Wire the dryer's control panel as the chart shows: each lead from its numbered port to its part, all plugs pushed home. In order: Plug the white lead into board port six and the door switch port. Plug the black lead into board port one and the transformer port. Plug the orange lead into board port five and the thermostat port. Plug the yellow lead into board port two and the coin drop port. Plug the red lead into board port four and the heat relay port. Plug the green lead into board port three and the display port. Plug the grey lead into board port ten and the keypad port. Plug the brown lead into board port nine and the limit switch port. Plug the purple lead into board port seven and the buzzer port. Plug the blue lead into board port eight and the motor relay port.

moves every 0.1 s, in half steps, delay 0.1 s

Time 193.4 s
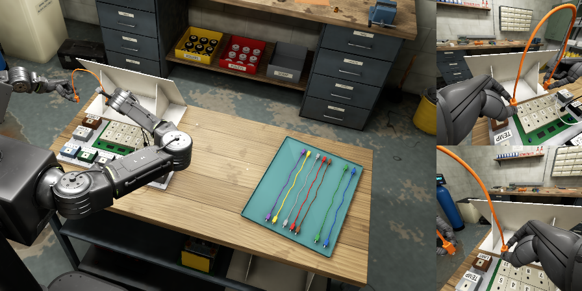C548 R408746522436574523532499595000t513530604i513548605m506537552r492536547l482535543e479713433 L377746524564574478468500405000t513469604i513450605m506462553r491464547l481465543e273712478

R496514495 L498512494
R497514497502500499500 L497514497499500498500
R495514498 L497514497
R495514498 L497512497
R494514496 L497512497
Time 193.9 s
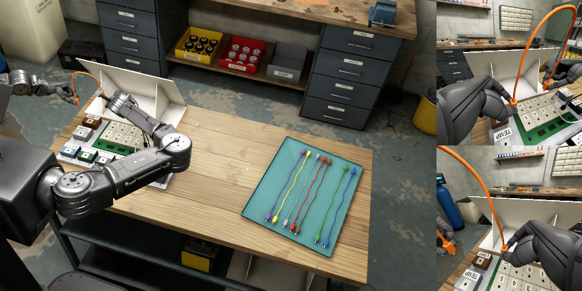C548 R408749522437574523532498595000t513530604i513548605m506537552r492536547l482535543e479715433 L376749524564573478468499405000t513469604i513450605m506462553r491464547l481465543e273713478

R494514496 L496512495
R494514496503500501500 L498512494
R494512496e497506503 L498512494
R494512496 L498512494t501487496
R495512498 L496512495
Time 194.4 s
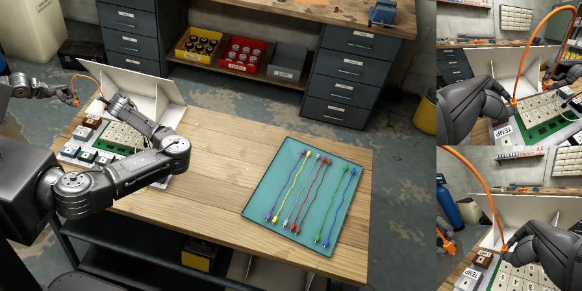C548 R406752522436573524532498595000t513530604i514548605m506537552r492536547l482535543e478717433 L375751524565573478468499405000t513469604i513450605m506462553r491464547l481465543e272714477

R495512498 L496512495498500501500
R497512497 L496512495
R497512497 L496512495
R497512497 L496512495
R494514496 L496512495
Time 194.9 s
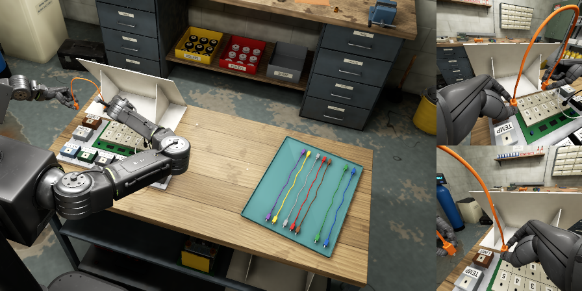C548 R405755522436573524532497595000t513530604i513548605m506537552r492536547l482535543e478718434 L375754523564573477468499405001t512469605i513450605m506462553r491464547l481465543e272715477

R494514496 L498514494499500498500
R494514496 L499514496
R497512497502502499500 L499514496
R497512497 L497512497
R497514497 L496512495e503498501
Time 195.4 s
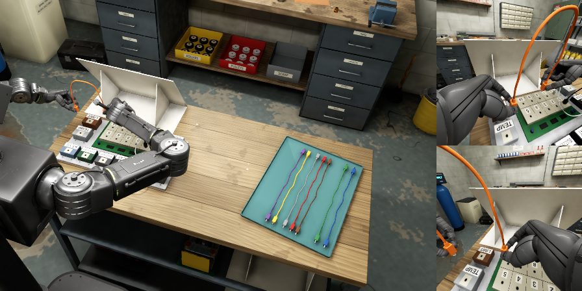C548 R404758521436573524533497594000t513530604i514548605m506537552r492536547l482535543e477721434 L374757523565572477468498405001t512469605i513450605m506462553r491464547l481465543e272716476

R495514498503500501500 L496514495
R495514498 L496514495
R495514498 L496514495
R495514498 L499512496
R497512497 L499512496
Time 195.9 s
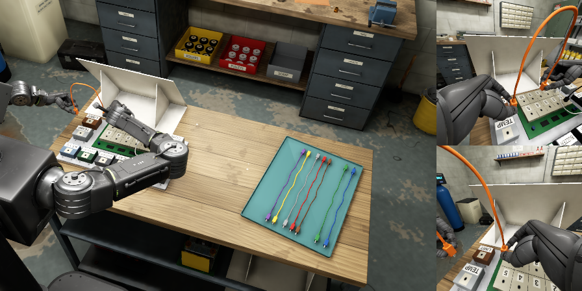C548 R403761521436573525533496594000t513530604i514548605m506537552r492536547l482535543e476723434 L373760523565572477468498405001t512469605i513450605m506462553r491464547l481465543e271716476

R497512497 L499512496
R496514495 L499512496
R496514495 L498512494
R496514495t505528486i505476487 L498514494
R496514495 L498514494499500498500
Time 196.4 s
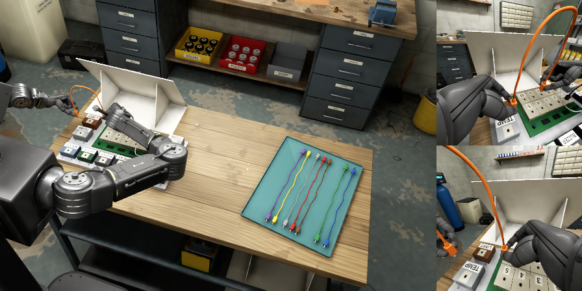C548 R403764521436573525533496594000t513530604i514548605m506537552r492536547l482535543e475725434 L373763522565572477468498405001t512469605i513450605m506462553r491464547l481465543e271717476

R496514495 L499514496
R496514495 L499512496
R497514497502500499500 L499512496
R497514497 L499512496
R497514497 L499512496
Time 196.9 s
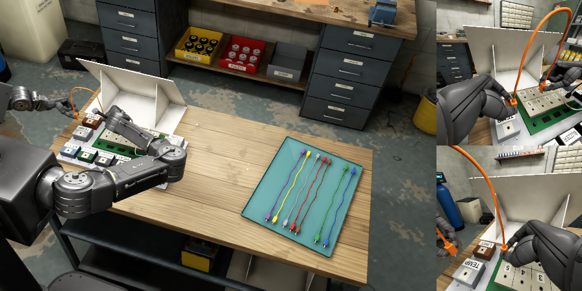C548 R402767521436573526533496594000t515530604i513548605m506537552r492536547l482535543e474728433 L372765522566572476468498405001t512469605i513450605m506462553r491464547l481465543e271718475

R497514497 L499514496
R497514497 L499514496
R497514497 L499514496
R497514497501500502500 L499512496
R497514497t501528486i505475487 L499512496
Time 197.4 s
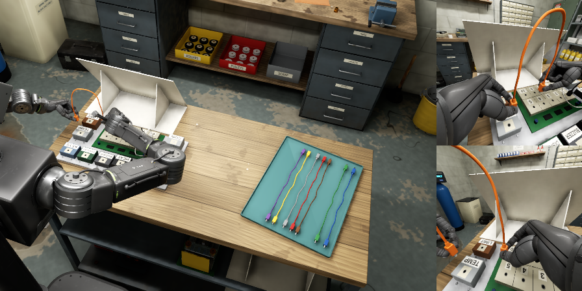C548 R401770521436573526533495594000t515530604i513548605m506537552r492536547l482535543e473730433 L372768522566572476468498405001t512469605i513450605m506462553r491464547l481465543e271720475

R497516497 L499512496
R499516496e494506502 L499514496
R499514496502500499500e496504501 L501514496
R501514496 L501512496
R501514497 L501512496
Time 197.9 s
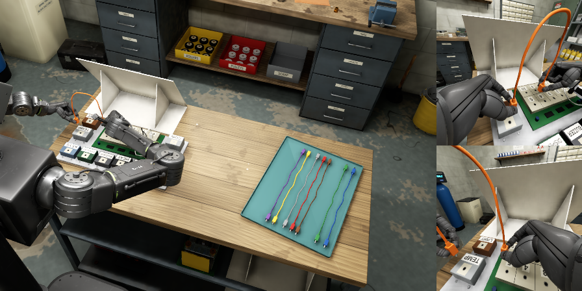C548 R400773521436572526533495594000t514531604i513548605m506537552r492536547l482535543e473732433 L372771522566572476468498405001t512469605i513450605m506462553r491464547l481465543e271721475

R501514497 L499512496
R499514498 L499512496
R499514496 L499514498
R499514496 L499514498
R501514496 L501514497
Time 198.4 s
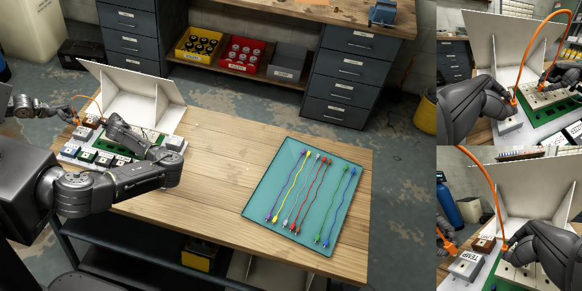C548 R400776521436572526533495594000t514531604i513548605m506537552r492536547l482535543e472734432 L371774522566572476468498405001t512469605i513450605m506462553r491464547l481465543e272722475

R501514497 L501512497
R501514497 L501512497
R499516498 L501512497
R499516498 L501512497
R499514498 L501512497
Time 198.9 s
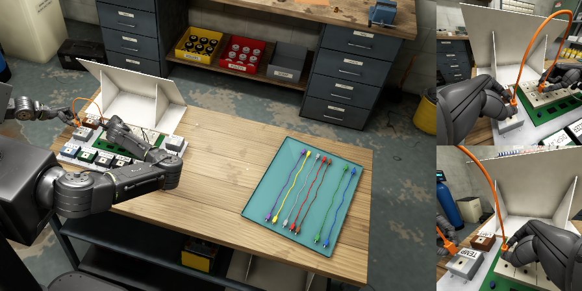C548 R400779521436572526533495594000t514531604i513548605m506537552r492536547l482535543e471736432 L371777522566572476468498405001t512469605i513450605m506462553r491464547l481465543e272723475

R499514498 L501512497
R501514496 L501512497
R501512496 L501510497
R501508497 L501508497
R501504497
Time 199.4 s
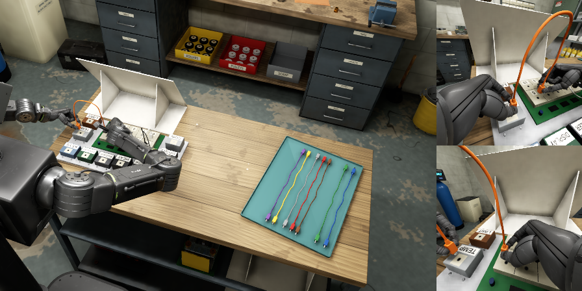C548 R400782520436572526533495594000t513531604i513548605m506537552r492536547l482535543e470738432 L371780522566572476468498405001t512469605i513450605m506462553r491464547l481465543e273724475

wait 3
R501500497
R499504496498500501500
R499508496496500501500
R501510496
R503510497496500499500
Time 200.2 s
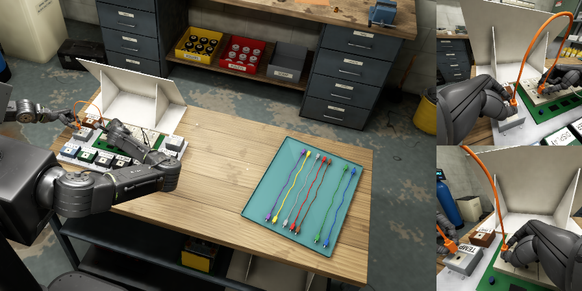C548 R400784520436572526533496594000t513531604i513548605m506537552r492536547l482535543e470738432 L371780522566572476468498405001t512469605i513450605m506462553r491464547l481465543e273725475

R501508497
R501506497
R499506498
R499508496
R499508496
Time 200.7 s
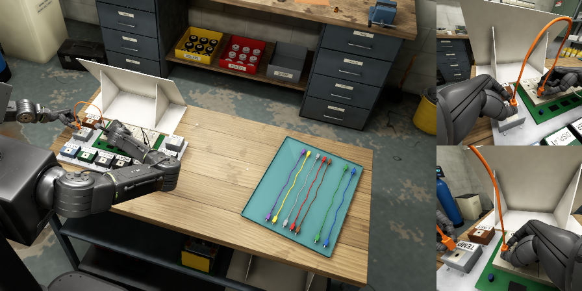C548 R400785520436573524533497594000t513531604i513548605m506537552r492536547l482535543e469738432 L371780522566572476468498405001t512469605i513450605m506462553r491464547l481465543e273725475

R499506498
R499506498
R499506498
hold
hold
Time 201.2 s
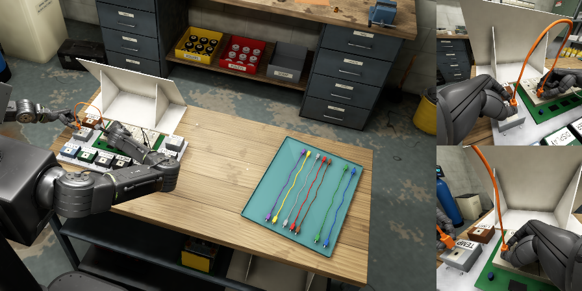C548 R400787520436573524533497594000t514531604i514549605m506537552r492536547l482535543e469739432 L371780522566572476468498405001t512469605i513450605m506462553r491464547l481465543e273725475

R501498497t502526487i505474485
hold
hold
hold
hold
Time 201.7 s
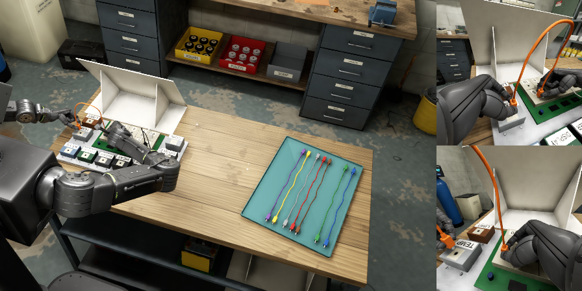C548 R400787520436573524533497594000t513531604i514548605m506537552r492536547l482535543e469739432 L371780522566572476468498405001t512469605i513450605m506462553r491464547l481465543e273725475

hold
R499500498
R499502498
R499504498
R499506498
R499508498
R499510496
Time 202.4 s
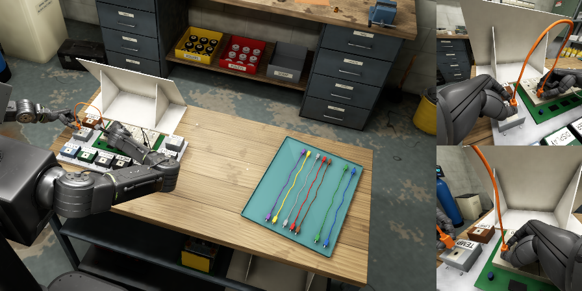C548 R400787520436573524533497594000t513531604i514548605m506537552r492536547l482535543e469739432 L371780522566572476468498405001t512469605i513450605m506462553r491464547l481465543e273725475

hold
R499510496
R499512496
R499512496
R499514496
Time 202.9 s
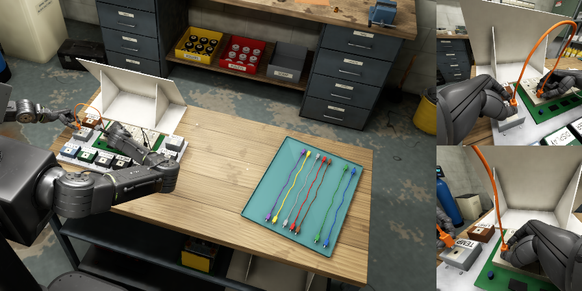C548 R400788520436573525533497594000t514531604i514548605m506537552r492536547l482535543e468740432 L371780522566572476468498405001t512469605i513450605m506462553r491464547l481465543e273725475

R499514496
R499514498
R499514498
hold
hold
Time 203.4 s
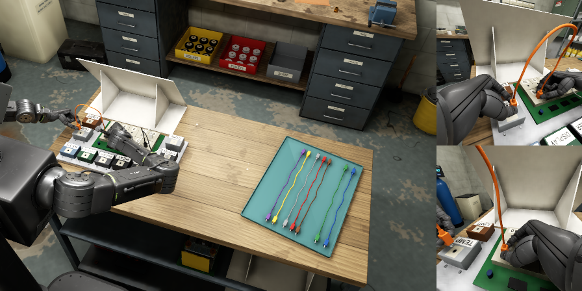C548 R400789520436573525533497594000t514531604i514548605m506537552r492536547l482535543e468741431 L372780522566572476468498405001t512469605i513450605m506462553r491464547l481465543e273725475

hold
Lt502486495i502512496
R499512496
hold
hold
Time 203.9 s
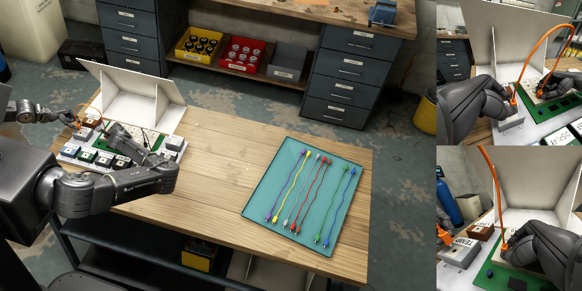C548 R400789520436572525533497594000t514531604i514549605m506537552r492536547l482535543e468741431 L372780521566572476468498405000t512469604i513450605m506462553r491464547l481465543e273725475

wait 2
R499508496
R499504498
R499502498
R499498498
R499496496
R499494496
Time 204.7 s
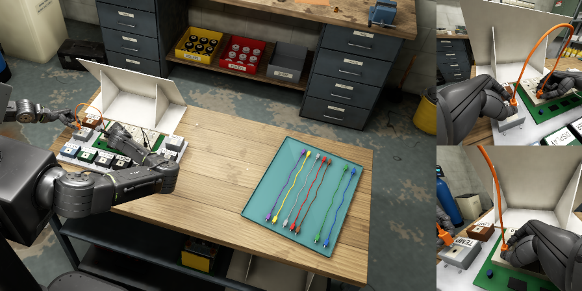C548 R400789520436573524533497594000t514531604i514549605m506537552r492536547l482535543e468740431 L371780522566572476468498405000t512469604i513450605m506462553r491464547l481465543e273725475

R501494496
hold
hold
hold
hold
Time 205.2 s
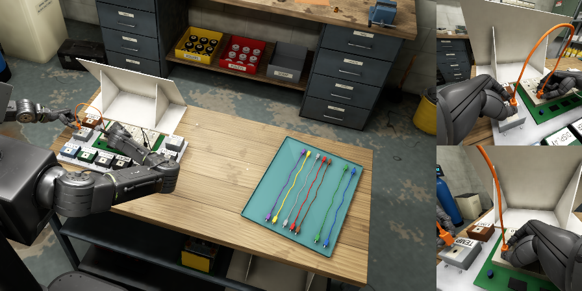C548 R400788520436573524533497594000t513531604i514549605m506537552r492536547l482535543e469740431 L371780522566572476468498405000t512469604i513450605m506462553r491464547l481465543e273725475

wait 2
L501500496501500502500
L501504497499500504500
L501510497498500507500
L501512497499500509500
L501512497
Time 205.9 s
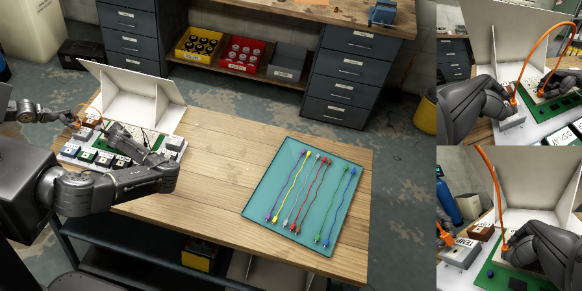C548 R400788520436573524533497594000t513531604i514549605m506537552r492536547l482535543e469740431 L371781522564573476468497405000t512469604i513450605m506462553r491464547l481465543e274725475

L501510497499500504500
L501508497
L503508497
Rt504526487i505474486 L503506497
L502508495
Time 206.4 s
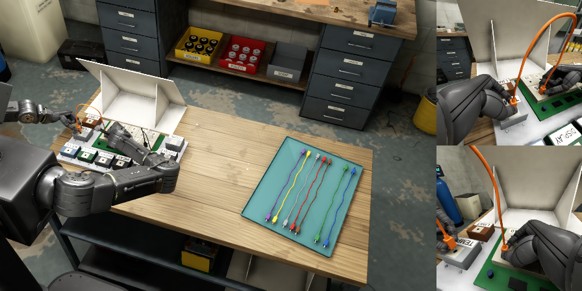C548 R400788520436573524533497594000t513531604i514549605m506537552r492536547l482535543e469740431 L371783522562574475468496405000t512469604i513450605m506462553r491464547l481465543e275726476

L501506496
L501508497
hold
Lt502485494i503515494
Lt502482492i503518492
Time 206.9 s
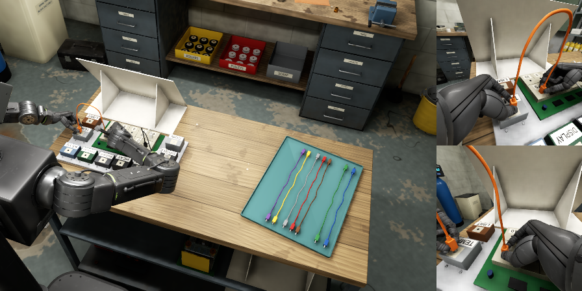C548 R400788520436573524533497594000t513531604i513549605m506537552r492536547l482535543e468740431 L371785522562574475468496405000t513469604i513450605m506462553r491464547l481465543e275726476

Lt502479491i504521491
R501496497 L499502496t502477489i505523489
Lt502474487i505525487
Lt502473486i505526486
Lt502474487
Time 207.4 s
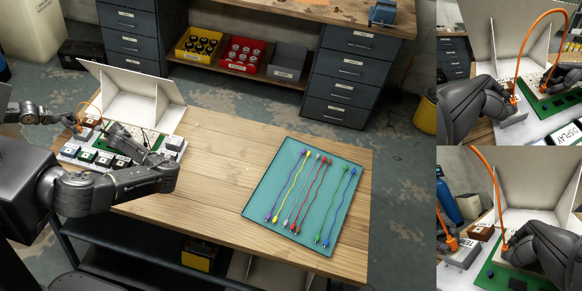C548 R400788520436573524533497594000t513531604i513549605m506537552r492536547l482535543e468740431 L371785522562574475468496405000t514468604i513450605m506462553r491464547l481465543e275726476

Li505527486
hold
L501504497
L501506496
L501508496
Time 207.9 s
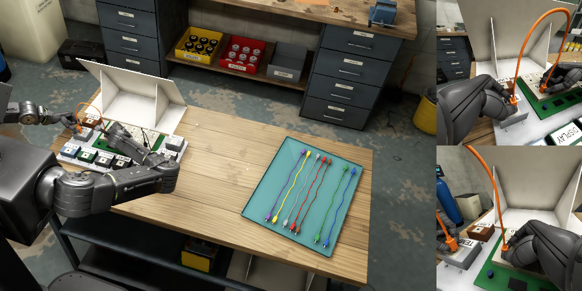C548 R400788520436573524533497594000t513531604i513549605m506537552r492536547l482535543e468740431 L371785522562574475468496405000t513468604i514450605m506462553r491464547l481465543e275726476

L501510496
L501510496
L501512496
L501512496
L501514496
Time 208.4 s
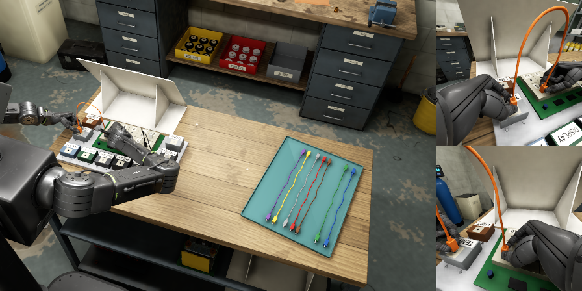C548 R400788520436573524533497594000t513531604i513549605m506537552r492536547l482535543e468740431 L371786522563574476468496405000t514468604i514450605m506462553r491464547l481465543e275727476

L501514496
L501516496
L501518496
L502520495
L501520496t501473486i505526486
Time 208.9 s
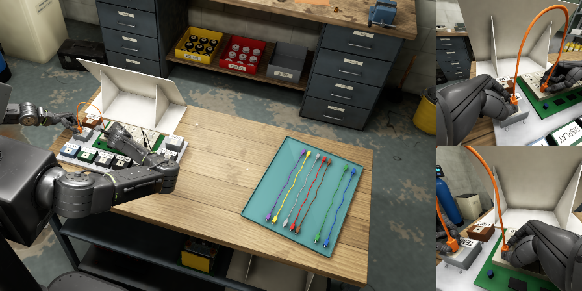C548 R400788520436573524533497594000t513531604i513549605m506537552r492536547l482535543e468740431 L371786522563574476468497405000t515468604i514451605m506462553r491464547l481465543e275727476

L501520496
hold
hold
hold
hold
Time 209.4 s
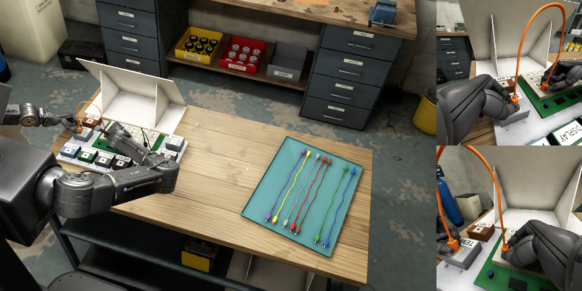C548 R400788520436573524533497594000t512531604i513549605m506537552r492536547l482535543e468740431 L371787522563574476468497405000t519468604i513451604m506462553r491464547l481465543e276727476

L502514495
Rt506526487
hold
hold
hold
L502512493
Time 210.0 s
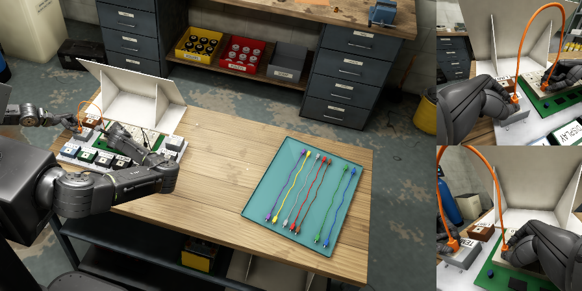C548 R400788520436573524533497594000t513531604i513549605m506537552r492536547l482535543e468740431 L371787522563574476468497405000t519468604i513452604m506462553r491464547l481465543e276727476

L499512492
L499512490
hold
L500510487
hold
hold
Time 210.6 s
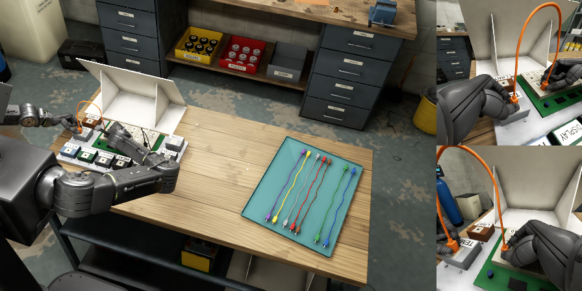C548 R400788520436573524533497594000t513531604i513549605m506537552r492536547l482535543e468740431 L371787522563574476468497405000t519468604i513451605m506462553r491464547l481465543e275728475

Lt498475487
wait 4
L501506491t498477489i505525488
L502504493t498478490i505524489
L502500493t498479490i504523489
L502496495t498480491i504523490
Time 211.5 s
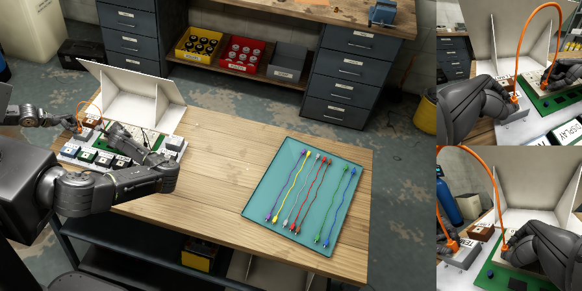C548 R400788520436573524533497594000t513531604i513549605m506537552r492536547l482535543e468740431 L371787522563574476468497405000t518467604i513450605m506462553r491464547l481465543e275728475

L502494495i504522490
L503492497t499480491
hold
Lt500483493i503519492
Lt501481492i504521491
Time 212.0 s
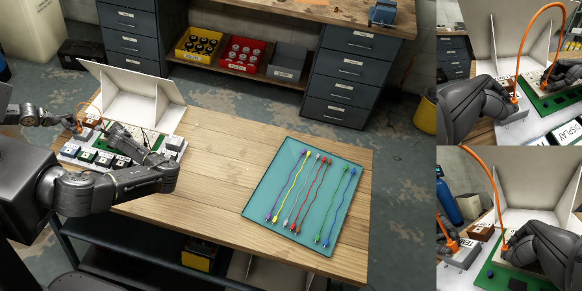C548 R400788520436573524533497594000t513531604i513549605m506537552r492536547l482535543e469740431 L371787522562574476468496405000t516468604i513450605m506462553r491464547l481465543e275727475

Lt501480491i503522490
Lt502480491i504521490
hold
hold
hold
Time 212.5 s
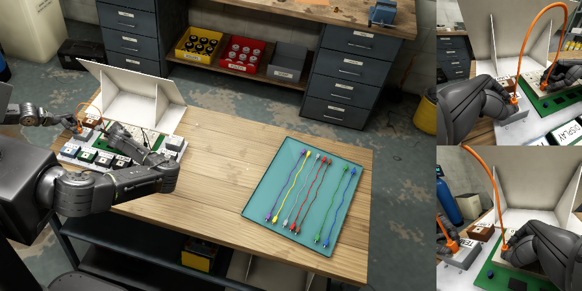C548 R400788520436573524533497594000t513531604i513549605m506537552r492536547l482535543e469740431 L371787522562574475468496405000t516468604i513450605m506462553r491464547l481465543e275727475

R501498496
hold
hold
hold
Lt504479491i504520491
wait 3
Rt503519492i504480491 Lt502485494i502515494
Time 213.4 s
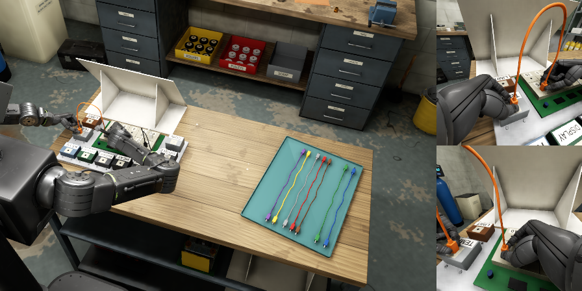C548 R400788520436573524533497594000t514531604i513549605m506537552r492536547l482535543e469740431 L371787522562574475468496405000t516468604i513450605m506462553r491464547l481465543e275727475

Rt501506498i501494498 Lt501496499i501504499
Rt500499500i500501500 Lt500501500i500499500
Rt500499500i500501500 Lt500501500i500499500
Rt500498500i500501500 Lt500502500i500499500
Rt500498500i500501500 Lt500502500i500499500
Rt500493500i500506500m500500502r500500501l500500501 Lt500508500i500494500m500500502r500500501l500500501
Rt500493500i500507499m500499504r500500503l500498502 Lt498507500i500494500m500501504r500501504l501501503
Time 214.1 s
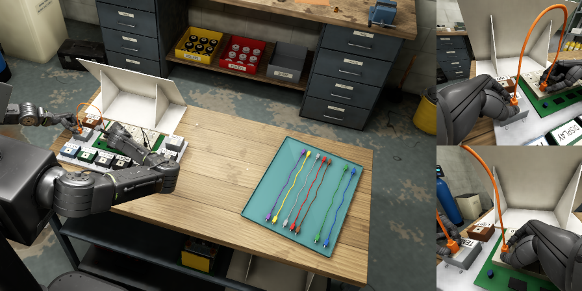C548 R400788520436573524533497594004t513528604i513552605m506537552r492536547l482535543e469740431 L371786522562574475468496405004t516471605i513447605m506462553r491464547l481465543e275727475

Ri500505500m500499507r500499503l501498505 Lm500502506r500503504
Ri500501500m500499506r500498505l500499503 Lt498503500i500499500m499501506r500501504l501501504
Rm500500505r500499503 Lt498501500i500501500m499500505r500499503
Rr500501503l500500501 Lr500500503l500500503
Rr500500502 Lr500500502
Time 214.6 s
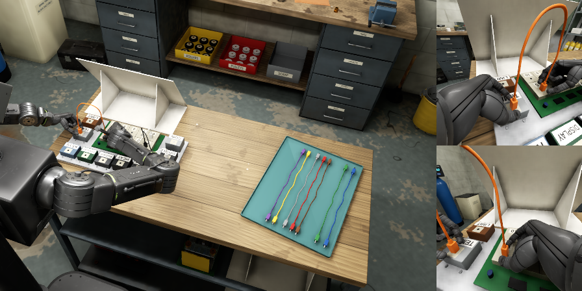C548 R400788520436573524533497594013t513522604i513558605m506536560r492534552l481534547e469740431 L371786522562574475468496405013t514479605i513442605m505464560r491465552l482467547e275727475

R503492497m500500501l500500501 L499494498m500500501
R507484496l500500501 L496490499r500500501l500500501
R514472493r500500501l500500501 L492482501r500501501
R522460490r500500501l501499502 L486472503r500501501
R527444487499500498500 L482460504501500502500l501501501
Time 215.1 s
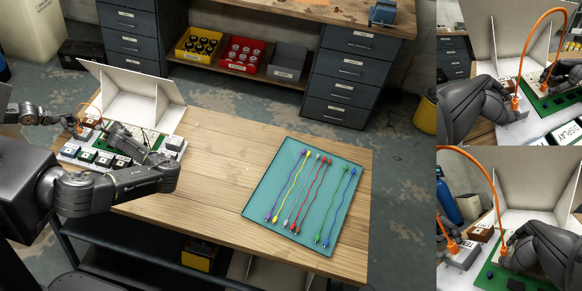C548 R401786520436573524533497594013t513521604i513558605m506536562r492534554l481533548e470739431 L371785522562574475468496405013t513479605i513442605m505464562r491466555l482467549e275726475

R529428486499500496500 L480450505
R529416486497500492500 L480442505501500504500
R527412487495500491500e533428504 L480438503501500504500
R529412486494500489500e533424504 L480438503504500505500
R536414488494500489500 L482436502504500507500
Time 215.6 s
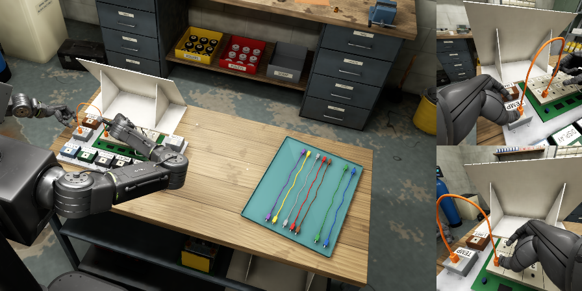C548 R406773518438575524533497594013t513521604i513558605m506536562r492534555l482533550e476730430 L367776524561576476468496405013t513479605i513442605m505464562r491466555l482468550e271721474

R546422486494500489500 L482436504504500507500
R559430486494498489500 L485434505504502507500
R568438483494498489500 L490434508503502508500
R572444482494498489500 L499436509503502509500
R576450480496500489500 L506436513506500511500
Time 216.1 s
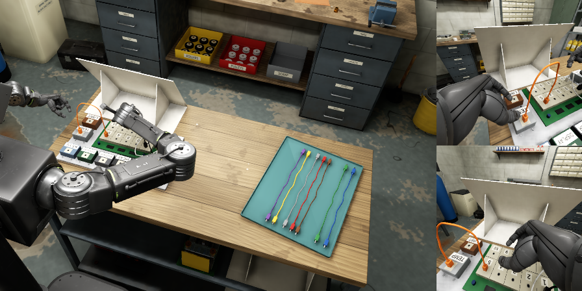C548 R416758515444580521533498594013t513521604i513558605m506536562r492534555l482533550e483717427 L363764525557579478468497405013t513479605i513442605m505464562r491466555l482468550e268715473

R578456482496500489500e528452463 L512438517506500513500e517476519
R580458481494500489500 L517440519506500513500e524476526
R581458483494500489500 L522440522506500513500
R581458483494500487500 L525442523506500513500
R581458483495500487500 L529442522506500513500
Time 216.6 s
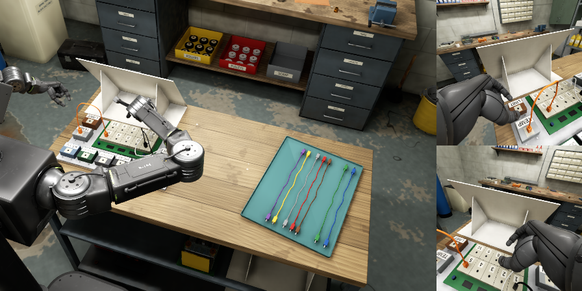C548 R432749512451585518533499594013t513521604i513558605m506536562r492534555l482533550e489708419 L365752529551584481468498405013t513479605i513442605m505464562r491466555l482468550e270711476

R581456483496500489500 L529444522509500514500
R578456482496500489500e516470467 L528446520508500512500
R571460484495500491500e511472471 L525452519506500513500e524482519
R559468486495500491500 L522458516505500509500e534480524
R541478490 L518470511504500507500e527488518
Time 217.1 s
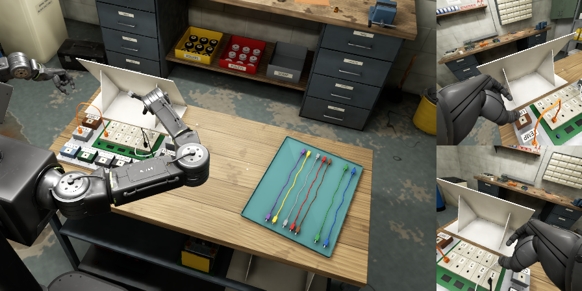C548 R448741509457589515533499594013t513521604i513558605m506536562r492534555l482533550e493702412 L370741534543589485468499405013t513479605i513442605m505464562r491466555l482468550e277707482

R527484493 L511480507
L505488502
L502496499501500502500
hold
hold
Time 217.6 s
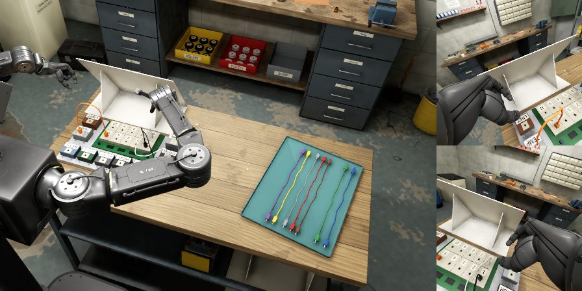C548 R454738508459590514533500594013t513521604i513558605m506536562r492534555l482533550e493700409 L373738536540590486468500405013t513479605i513442605m505464562r491466555l482468550e280705484

L499498498
hold
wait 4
R497498499
B500497500
B499493500
